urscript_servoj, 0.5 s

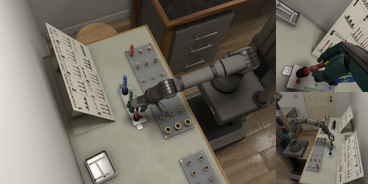R joints -58 25 -60 91 7 44 25, 560 47 960, -1 0 -100, 92 -38 -1, 21, tips 13 23 104, 18 57 105, 3 57 105. Torso joints 434. Base. Camera 776 476 2148, -19 -39 -90, -92 38 3
servoj([-1.0104, 0.4286, -1.0530, 1.5818, 0.1148, 0.7632, 0.4401])
rq_move(188)
set_thumb([0.013, 0.023, 0.104])
set_index([0.018, 0.057, 0.105])
set_middle([0.003, 0.057, 0.105])
set_torso([0.434])
set_base([0.000, 0.000, 0.0000])

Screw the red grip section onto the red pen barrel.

servoj([-0.3219, 0.3644, -0.4987, 1.4773, 0.7501, 0.9679, -1.0738])
rq_move(187)
set_middle([0.003, 0.056, 0.105])
set_base([0.000, 0.000, 0.0001])
